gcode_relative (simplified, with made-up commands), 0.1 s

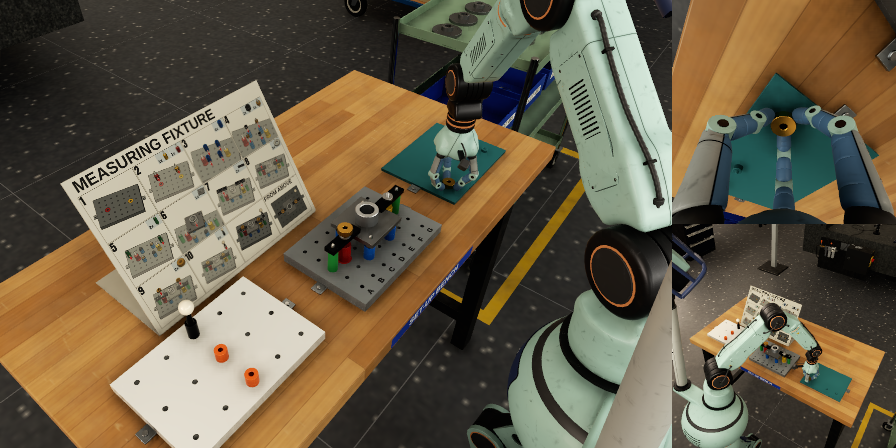R 396 -293 862, 0 0 -100, 99 15 0, 24, tips 0 -20 146, 17 9 146, -17 10 146. Base. Camera 4 610 1619, 45 -57 -69, -78 -63 1

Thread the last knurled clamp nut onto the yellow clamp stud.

G91 G1 X0.0 Y0.0 Z0.0 A0.0 B0.0 C0.0 S8.3
